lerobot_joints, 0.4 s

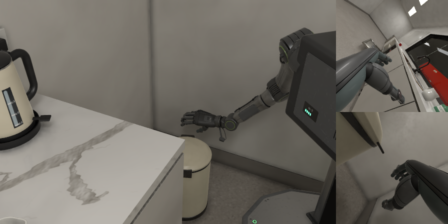R joints -25 35 57 62 34 -34, 231 -796 323, 30 -64 -71, 81 -22 54, 84, tips 18 5 148, 25 107 149, 4 107 149, -15 107 145, -33 109 129. L joints 6 49 138 -6 -66 145, 609 442 905, 93 -36 0, -36 -93 6, 114, tips 18 13 147, 25 -124 148, 5 -124 149, -15 -125 145, -33 -123 122. Torso joints 485. Camera 847 701 1539, -25 -78 -57, -95 31 0
{"right_j1.pos": -25.5, "right_j2.pos": 34.9, "right_j3.pos": 57.5, "right_j4.pos": 62.3, "right_j5.pos": 33.8, "right_j6.pos": -33.6, "right_grip.pos": 74, "right_thumb_x.pos": 17.6, "right_thumb_y.pos": 4.7, "right_thumb_z.pos": 148.0, "right_index_x.pos": 25.1, "right_index_y.pos": 107.1, "right_index_z.pos": 148.9, "right_middle_x.pos": 4.5, "right_middle_y.pos": 106.7, "right_middle_z.pos": 148.8, "right_ring_x.pos": -15.3, "right_ring_y.pos": 107.0, "right_ring_z.pos": 145.2, "right_little_x.pos": -32.9, "right_little_y.pos": 108.8, "right_little_z.pos": 129.1, "left_j1.pos": 5.8, "left_j2.pos": 49.0, "left_j3.pos": 137.8, "left_j4.pos": -6.2, "left_j5.pos": -66.0, "left_j6.pos": 144.5, "left_grip.pos": 100, "left_thumb_x.pos": 17.9, "left_thumb_y.pos": 12.6, "left_thumb_z.pos": 147.0, "left_index_x.pos": 25.1, "left_index_y.pos": -124.1, "left_index_z.pos": 148.4, "left_middle_x.pos": 4.7, "left_middle_y.pos": -124.5, "left_middle_z.pos": 149.1, "left_ring_x.pos": -14.9, "left_ring_y.pos": -125.3, "left_ring_z.pos": 144.7, "left_little_x.pos": -33.4, "left_little_y.pos": -123.0, "left_little_z.pos": 122.4, "t1.pos": 484.9}

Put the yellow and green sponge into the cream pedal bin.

{"done": true}
